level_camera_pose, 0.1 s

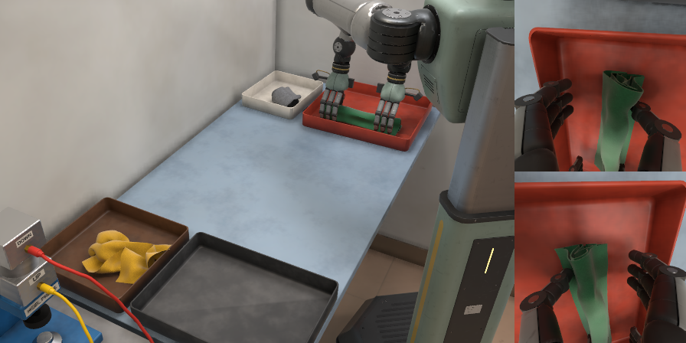R 446 899 1607, -9 98 -18, -46 -21 -86, 83, tips 0 -51 145, 23 50 147, 0 50 147, -23 50 147. L 271 897 1685, -10 98 -18, 46 21 86, 83, tips 0 51 145, 23 -50 147, 0 -49 147, -23 -49 147. Base. Camera 933, 0 56 83, 100 0 0
R611725652491598482454479414083t500500500i500500500m500500500r500500500 L568724671490598482546521586083t500500500i500500500m500500500r500500500 B500500500

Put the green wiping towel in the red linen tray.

R612725651491598482454479414084 L567725671490598482546521586084m500499500
